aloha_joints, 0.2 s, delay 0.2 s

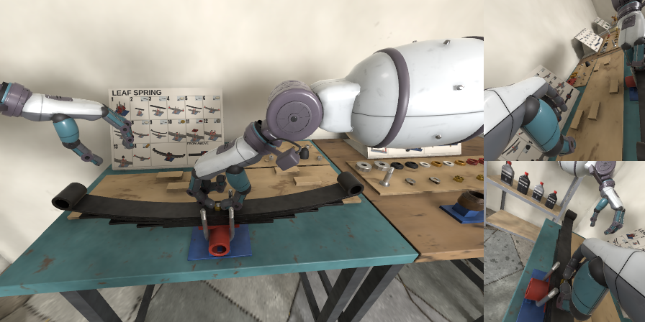R joints 150 45 -105 126 103 -41 3, 574 26 95, 1 7 -100, 24 97 7, 3, tips 24 42 133, 27 73 137, 9 56 79. L joints -23 105 70 110 116 -46 -20, 719 298 169, 17 -20 -97, -63 73 -26, 57, tips 21 -19 153, 30 -97 155, 6 -96 155. Torso joints 270. Base. Head -4 31. Camera 270 -6 392, 85 -6 -52, -7 -100 0
[-0.403, 1.841, 1.229, 1.927, 2.030, -0.806, -0.345, 0.48, 0.021, -0.019, 0.153, 0.030, -0.097, 0.155, 0.006, -0.096, 0.155, 2.613, 0.792, -1.832, 2.201, 1.794, -0.719, 0.047, 0.02, 0.024, 0.042, 0.133, 0.027, 0.073, 0.137, 0.009, 0.056, 0.079, 0.270, 0.000, 0.000, 0.000, -0.070, 0.542]

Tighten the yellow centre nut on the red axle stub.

[-0.411, 1.842, 1.224, 1.927, 2.028, -0.798, -0.348, 0.48, 0.021, -0.019, 0.153, 0.030, -0.097, 0.155, 0.006, -0.096, 0.155, 2.650, 0.788, -1.884, 2.240, 1.646, -0.693, 0.272, 0.00, 0.029, 0.058, 0.126, 0.031, 0.053, 0.123, 0.009, 0.056, 0.079, 0.275, 0.000, 0.000, 0.000, -0.069, 0.542]
